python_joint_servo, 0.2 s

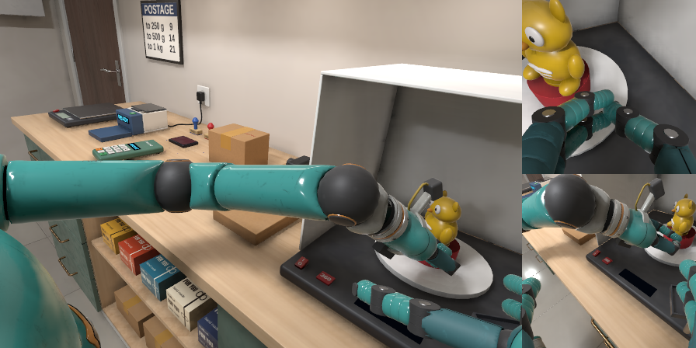R joints 29 62 55 131 111 -86 90, 391 -294 207, 57 70 -43, 75 -66 -9, 126, tips 0 -75 146, 12 74 147, -12 74 147. L joints 111 7 -55 73 30 -74 146, 608 -257 103, 71 -41 -57, -49 -87 2, 0, tips 0 3 144, 12 -4 146, -12 -4 146. Torso joints 380. Camera 122 -305 411, 68 60 -42, 68 -73 5
right.servo_j([0.504, 1.089, 0.952, 2.282, 1.940, -1.498, 1.578])
right.gripper.move(0.126)
right.move_thumb(0.000, -0.075, 0.146)
right.move_index(0.012, 0.074, 0.147)
right.move_middle(-0.012, 0.074, 0.147)
left.servo_j([1.931, 0.127, -0.963, 1.281, 0.520, -1.287, 2.552])
left.gripper.move(0.000)
left.move_thumb(0.000, 0.003, 0.144)
left.move_index(0.012, -0.004, 0.146)
left.move_middle(-0.012, -0.004, 0.146)
torso.move(0.380)

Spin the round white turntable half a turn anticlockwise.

right.servo_j([0.502, 1.088, 0.952, 2.282, 1.939, -1.498, 1.578])
left.servo_j([1.935, 0.195, -0.941, 1.490, 0.528, -1.447, 2.615])
left.gripper.move(0.029)
left.move_thumb(0.000, 0.030, 0.146)
left.move_index(0.012, -0.029, 0.148)
left.move_middle(-0.012, -0.029, 0.148)
